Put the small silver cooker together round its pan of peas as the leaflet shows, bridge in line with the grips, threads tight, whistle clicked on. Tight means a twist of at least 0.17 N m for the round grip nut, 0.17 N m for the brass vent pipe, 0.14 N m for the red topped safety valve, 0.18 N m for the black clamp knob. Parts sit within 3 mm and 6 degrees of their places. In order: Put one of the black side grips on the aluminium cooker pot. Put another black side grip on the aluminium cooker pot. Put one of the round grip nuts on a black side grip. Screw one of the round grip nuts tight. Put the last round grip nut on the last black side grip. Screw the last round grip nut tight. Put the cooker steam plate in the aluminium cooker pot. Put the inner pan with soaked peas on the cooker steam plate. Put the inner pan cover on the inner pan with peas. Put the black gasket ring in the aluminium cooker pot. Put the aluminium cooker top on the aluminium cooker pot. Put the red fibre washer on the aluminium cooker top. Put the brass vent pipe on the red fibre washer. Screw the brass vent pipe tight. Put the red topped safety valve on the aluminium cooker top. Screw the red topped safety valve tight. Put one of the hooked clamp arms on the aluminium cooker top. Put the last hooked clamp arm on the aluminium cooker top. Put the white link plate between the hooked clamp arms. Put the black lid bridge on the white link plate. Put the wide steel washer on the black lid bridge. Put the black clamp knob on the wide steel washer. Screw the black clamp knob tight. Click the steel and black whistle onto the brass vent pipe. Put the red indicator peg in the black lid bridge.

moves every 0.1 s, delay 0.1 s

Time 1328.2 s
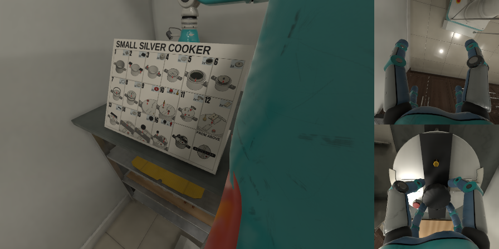C538 R501532395499600500594501535063t500462623i538500623m500538623r462500623e564476359 L413536192500600499586501550126t500573623i573500623m500427623r427500623e405466122 E440538

R501499500
R500499500
hold
hold
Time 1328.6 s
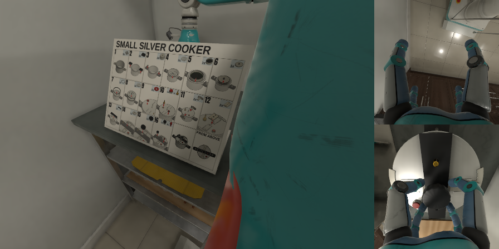C538 R501532395499600500594501535064t500462623i538500623m500538623r462500623e564476359 L413536192500600499586501550126t500573623i573500623m500427623r427500623e405466122 E440538

R501498500
hold
hold
hold
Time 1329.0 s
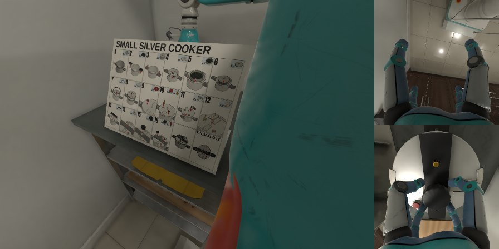C538 R501532395499600500594501535064t500462623i538500623m500538623r462500623e564476359 L413536192500600499586501550126t500573623i573500623m500427623r427500623e405466122 E440538

R501498499500478500500
R501498499500456500500
R501498499500449500500
R501499499500448500500
